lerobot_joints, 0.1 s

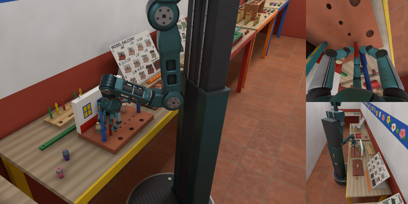R joints 15 -14 128 -35 -110 -93, 283 -100 80, 14 8 -99, 39 91 13, 19, tips 0 -18 152, 15 9 153, -15 9 153. Torso joints 710. Base. Camera 424 821 774, -30 -79 -53, -94 35 0
{"j1.pos": 15.4, "j2.pos": -14.1, "j3.pos": 127.6, "j4.pos": -35.0, "j5.pos": -109.6, "j6.pos": -92.9, "grip.pos": 13, "thumb_x.pos": 0.0, "thumb_y.pos": -17.8, "thumb_z.pos": 152.2, "index_x.pos": 15.2, "index_y.pos": 8.8, "index_z.pos": 152.6, "middle_x.pos": -15.3, "middle_y.pos": 8.9, "middle_z.pos": 152.6, "t1.pos": 709.8, "forward.pos": 0.0, "left.pos": 0.0, "turn_left.pos": 0.0}

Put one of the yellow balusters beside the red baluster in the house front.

{"j1.pos": 15.3, "j2.pos": -14.1, "j3.pos": 128.5, "j4.pos": -35.2, "j5.pos": -110.3, "j6.pos": -93.4, "grip.pos": 13, "thumb_x.pos": 0.0, "thumb_y.pos": -17.7, "thumb_z.pos": 152.2, "index_x.pos": 16.2, "index_y.pos": 8.8, "index_z.pos": 152.6, "middle_x.pos": -15.0, "middle_y.pos": 9.0, "middle_z.pos": 152.8, "t1.pos": 709.8, "forward.pos": 0.0, "left.pos": 0.0, "turn_left.pos": 0.0}
